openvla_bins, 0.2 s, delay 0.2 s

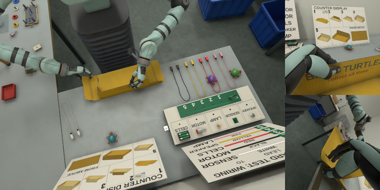R -312 -97 921, 32 49 81, 93 -33 -17, 26, tips 12 19 105, 18 58 105, 4 58 106. L -57 -51 837, -61 56 56, -34 -82 46, 0, tips 15 -35 103, 18 -42 105, 4 -42 105. Base. Camera 853, -6 -33 -94

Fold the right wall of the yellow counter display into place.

128 128 129 121 103 137 71 128 128 128 128 128 128 128 128 128 128 128 128 128 128 128 0 128 128 128 128 128 128 128 128 128 128 128 128
